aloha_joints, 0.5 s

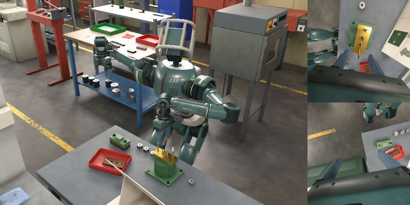R joints 149 71 -109 115 -57 115 -132, 308 -330 1165, 0 0 -100, 0 100 0, 110. L joints 105 54 -91 115 103 -96 -28, 400 213 1017, 0 0 -100, 100 1 0, 59. Torso joints 362. Base. Camera 1287 913 1867, -66 -57 -50, -65 76 0
[1.832, 0.937, -1.588, 2.007, 1.792, -1.679, -0.482, 0.53, 2.602, 1.243, -1.911, 1.999, -0.988, 2.011, -2.309, 1.00, 0.362, 0.000, 0.000, 0.000]

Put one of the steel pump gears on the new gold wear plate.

[1.773, 0.632, -1.626, 2.093, 1.747, -1.552, -0.108, 0.43, 2.603, 1.241, -1.910, 1.996, -0.986, 2.012, -2.309, 1.00, 0.361, 0.000, 0.000, 0.000]
